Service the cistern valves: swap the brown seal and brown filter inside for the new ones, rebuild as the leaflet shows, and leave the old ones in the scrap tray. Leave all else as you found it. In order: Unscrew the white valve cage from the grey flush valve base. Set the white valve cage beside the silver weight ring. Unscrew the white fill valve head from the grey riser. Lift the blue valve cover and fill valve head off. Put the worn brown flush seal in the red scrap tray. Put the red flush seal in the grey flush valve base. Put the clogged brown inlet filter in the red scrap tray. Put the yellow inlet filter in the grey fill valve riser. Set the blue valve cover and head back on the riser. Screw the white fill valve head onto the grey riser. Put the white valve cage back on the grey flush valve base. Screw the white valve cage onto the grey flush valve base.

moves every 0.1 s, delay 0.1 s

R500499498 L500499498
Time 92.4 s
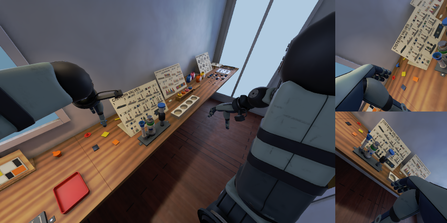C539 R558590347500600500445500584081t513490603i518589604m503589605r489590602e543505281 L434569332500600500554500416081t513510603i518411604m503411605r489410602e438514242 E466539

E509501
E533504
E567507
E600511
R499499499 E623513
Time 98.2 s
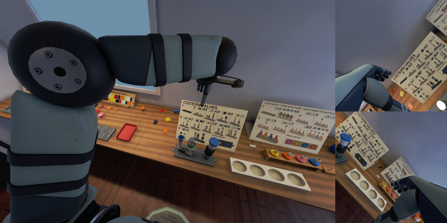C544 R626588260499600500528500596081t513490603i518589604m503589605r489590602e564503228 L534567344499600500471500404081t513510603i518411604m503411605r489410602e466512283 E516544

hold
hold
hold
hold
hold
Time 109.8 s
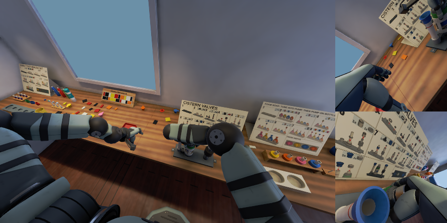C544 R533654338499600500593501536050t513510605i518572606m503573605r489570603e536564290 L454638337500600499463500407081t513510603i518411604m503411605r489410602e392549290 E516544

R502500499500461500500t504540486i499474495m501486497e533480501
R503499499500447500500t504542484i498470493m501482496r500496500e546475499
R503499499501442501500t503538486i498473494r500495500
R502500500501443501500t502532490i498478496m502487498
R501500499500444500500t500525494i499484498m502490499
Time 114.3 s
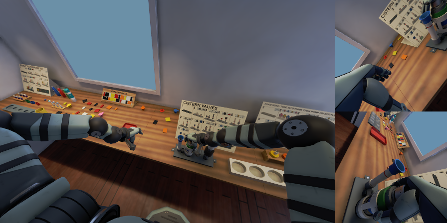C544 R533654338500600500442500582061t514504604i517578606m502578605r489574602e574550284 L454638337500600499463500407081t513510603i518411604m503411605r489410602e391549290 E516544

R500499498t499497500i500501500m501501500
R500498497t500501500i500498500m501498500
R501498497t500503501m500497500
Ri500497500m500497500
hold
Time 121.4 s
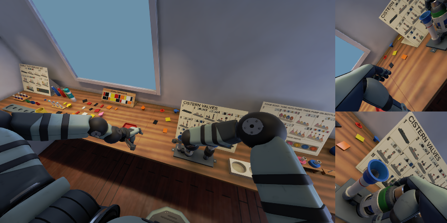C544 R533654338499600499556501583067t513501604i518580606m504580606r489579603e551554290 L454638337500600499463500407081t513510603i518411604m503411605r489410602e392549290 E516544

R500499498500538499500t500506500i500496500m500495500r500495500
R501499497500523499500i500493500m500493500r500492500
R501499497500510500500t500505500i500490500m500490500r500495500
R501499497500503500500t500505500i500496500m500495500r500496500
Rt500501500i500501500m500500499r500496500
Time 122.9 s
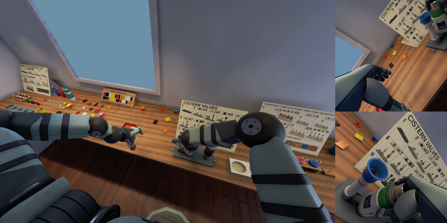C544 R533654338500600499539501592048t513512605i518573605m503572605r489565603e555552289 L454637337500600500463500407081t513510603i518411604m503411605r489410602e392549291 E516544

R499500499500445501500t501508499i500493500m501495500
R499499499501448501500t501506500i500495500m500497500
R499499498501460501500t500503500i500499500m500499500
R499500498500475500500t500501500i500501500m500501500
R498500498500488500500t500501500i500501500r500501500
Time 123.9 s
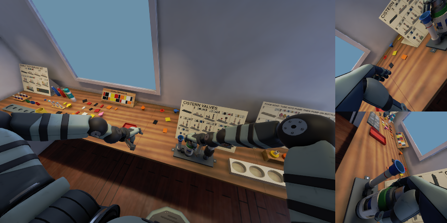C544 R533654338500600500445500583055t512507605i518575605m503574605r489567603e573549284 L454637337500600499463500407081t513510603i518411604m503411605r489410602e391549290 E516544

R500499499500554500500t500494500i500504500m501504500
R500499499500555500500t500499500i500500499m501500500
R500498500501557499500i500498500
R501498499501558499500i500497500m500498500
R502499499501558499500
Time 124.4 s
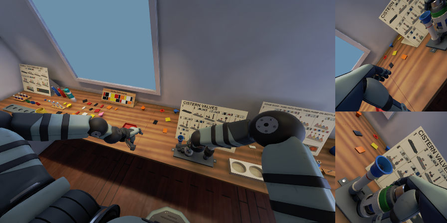C544 R533654338499600499532501595067t513500605i518580605m504579606r489578603e557551289 L454638337500600499463500407081t513510603i518411604m503411605r489410602e391550290 E516544

R502499499500556499500t500501500i500497500r500500499
R501499498500544499500t500505500i500495500m500496500r500496499
R500499497500528499500t500508500i500492500m500493500r500493500
R501499497500513499500t500510500i500494500m500490500
R502499498500505500500t500504500i500499500m500495500r500494500
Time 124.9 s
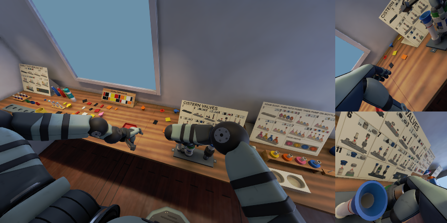C544 R533654337500600500592500539058t513504605i518574605m504575606r489575602e538564291 L454638337500600499463500407081t513510603i518411604m503411605r489410602e392549290 E516544

Rt500503500i500501500m500501500r500495500
R501499498501496500500t501515499i499490500m500496499r500496500
R501498499501476500500t502533493i499479498m500490498
R501498499500455500500t504544484i499471495m500484497
R501499498500445500500
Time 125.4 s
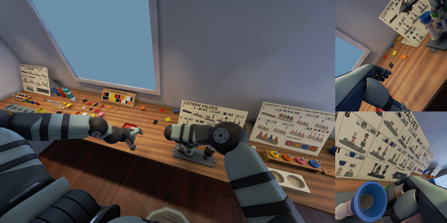C544 R533654338500600500588500548049t513510605i517572605m503572605r489568602e541562291 L454638337500600499463500407081t513510603i518411604m503411605r489410602e392549290 E516544

R501499498500443500500t503543484i499471494m501483497r500497500e546474493
R501499499500443501500t502538487i499474495m501484497
R500500499500444501500t500531491i500478497m501487498
R500500499500445501500t499523494i500483498m501490498r501496499
R500500499500446501500t499515497i500489499m501493499r501498500
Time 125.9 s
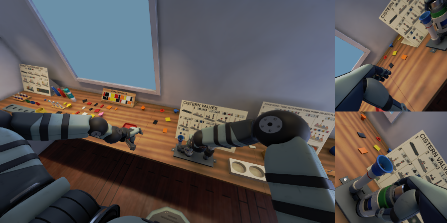C544 R533654338500600499506501600048t514511605i517572605m503572605r489566602e563549287 L454638337500600499463500407081t513510603i518411604m503411605r489410602e391549290 E516544

R500500499501456501500t501507500i499495500m500497500r500499500
R499500499501470501500t502501500i500501500m500501500r500501500
R499500499500485500500i500502500
Rt501502500i500502500m500502500r500502500
R500500499500499500500t501501500i500502500r500502500
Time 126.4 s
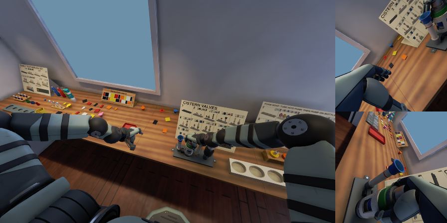C544 R532654338500600500444500583052t513508605i517573605m503572605r489566602e573549284 L454638337500600499463500407081t513510603i518411604m503411605r489410602e391549290 E516544

R500500499500501501500t501500500i500503500m500503500r500503500
R501499499500519500500t501496500i500506500m500506500r500508500
R501499499500541500500t500491499i500509500m500509500r500510500
R500499499500553500500t499492500i500506500m500506500r500509500e471500508
R499499499500556500500t499496500m500502500
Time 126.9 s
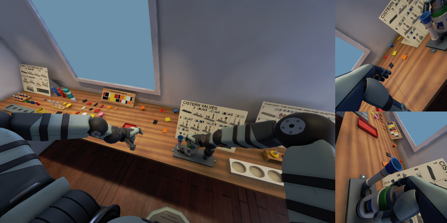C544 R532654337500600499468501595063t514504604i518579605m503579605r489574602e570548284 L454638337500600499463500407081t513510603i518411604m503411605r489410602e391549290 E516544

R499498499501556499500t499500500i500499500
R500498500501557499500i500498500m500498500
R501499499500558499500t500501500i500497500m500497500
R502500498500558499500t500502500i500499500m501500500r500499500
R502500498500548499500t500505500i500497500m500497500r500496500
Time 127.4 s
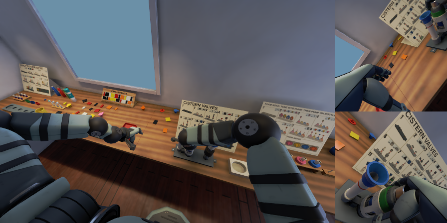C544 R533654338499600499563501578067t513500604i518580605m503580605r489578602e549555290 L454637337500600499463500407081t513510603i518411604m503411605r489410602e392549290 E516544

R501500497500533499500t500506500i500494500m500494500r500493500
R502499498500517499500t500506500i500491500m500491500r500495500
Rt500506500i500490500m500490500r500495500e489501498
R501499498500501500500t500505500i500501500m500495500r500495500
Rt500507500i500497500m500499499
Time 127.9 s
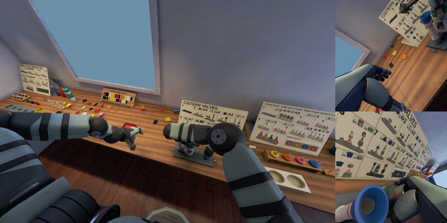C544 R533654338500600500593500536052t513507604i518573605m503572606r489572602e537564290 L454637337500600499463500407081t513510603i518411604m503411605r489410602e392549290 E516544

R500499498500483500500t501524496i500487499m500495498
R500499499500461500500t503539488i499475496m500488497e532480501
R501498499501447501500t504543485i499472495m501485497e546477500
R501499499501443501500i499470494m501483497
R501499499500443501500t504539487i500472495r500497500
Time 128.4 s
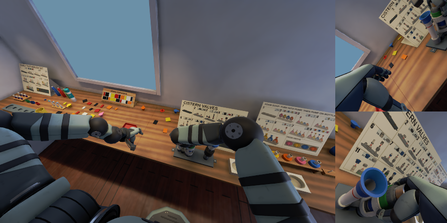C544 R533654338500600499567501574048t512512604i517573605m502572605r489568602e548557290 L454638337500600499463500407081t513510603i518411604m503411605r489410602e392549290 E516544

R500499499500445500500t503534490i500477497m501487498
R500499499500445500500t502526494i500483498m501490499
R500499499500445501500t502518497i500488499m501493499
R500499499501452501500t501509499i500494500m500496500
R499499499501466501500t500501500i500499500m500499500r500501500
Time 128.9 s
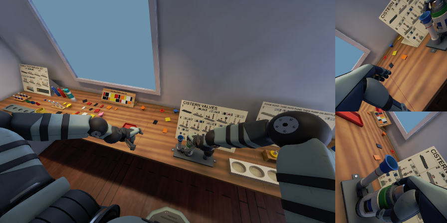C544 R533654338501600499473501596049t512510605i518572605m503571605r489565602e570548285 L454638337500600499463500407081t513510603i518411604m503411605r489410602e391550290 E516544

R499499500500480501500t500501500i500501500m500501500
Rt500501500r500502500
Rt500501500i500501500m500502500r500502500
Rt500501500i500502500r500502500
Rt500497500i500505500m500505500r500506500
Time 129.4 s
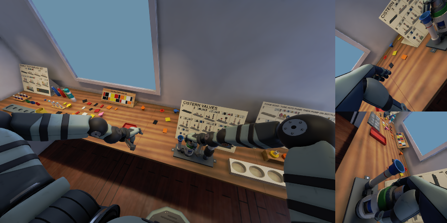C544 R533654338500600500443500582053t512507605i518573605m503573605r489567602e574550284 L454638337500600499463500407081t513510603i518411604m503411605r489410602e391550290 E516544

Rt500492499i500508500m500508500r500510500
Rt501491499i500507500r500509500
Rt501495500i500504500m501503500
Rt501500501i500500499m501500500
R502500498i500498500m501498500
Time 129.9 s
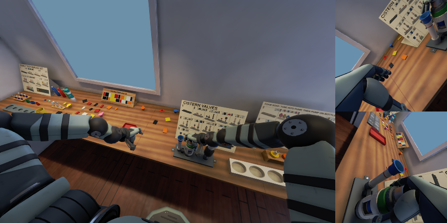C544 R533654338500600500443500582070t513499604i518582605m503580605r489577602e574550284 L454638337500600499463500407081t513510603i518411604m503411605r489410602e391549290 E516544

Rt500502500i500498500m500497500
Ri500498500m500498500
Ri500498500
Ri500498500
R500499499500504500500
R500499499500523500500e494499502
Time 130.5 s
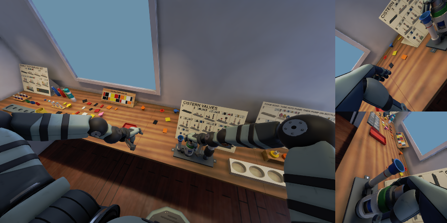C544 R533654338500600500443500582065t513501604i518578605m504578605r489578602e574550284 L454638337500600499463500407081t513510603i518411604m503411605r489410602e391549290 E516544

R500499498500544500500
R500499498500554499500
R499499499501555499500
R499499499501556499500
R500499499501557499500
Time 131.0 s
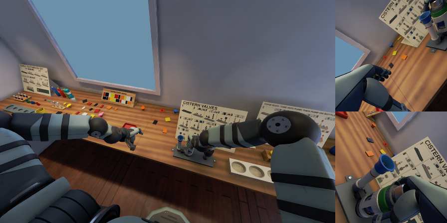C544 R533654338500600499511501599064t513501604i518578605m504578605r489578602e562550287 L454638337500600499463500407081t513510603i518411604m503411605r489410602e391550290 E516544

R501499499500558499500
R502499498500557500500t500502500i500498500m500499500r500499500
R501499497500545500500t500506500i500495500m500495500r500495500
R500499496500529499500i500495500m500492500r500492500
R500500497500514499500t500506500i500495500m500495500r500495500
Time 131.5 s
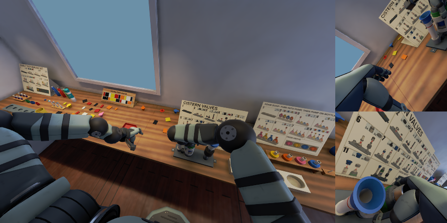C544 R533654338499600500588501547061t513503604i518576605m504577605r489576602e541562291 L454638337500600499463500407081t513510603i518411604m503411605r489410602e392549290 E516544

R501500497500505500500t500505500i500495500m500495500r500495500e490503499
Rt500505500i500499500m500500499r500496500e493497498
R501499498500497500500t500515499i499491500m500495499
R501499498500479500500t502533493i499482498m500491498e516489501
R501499499500457500500t504545484i499472495m500485497
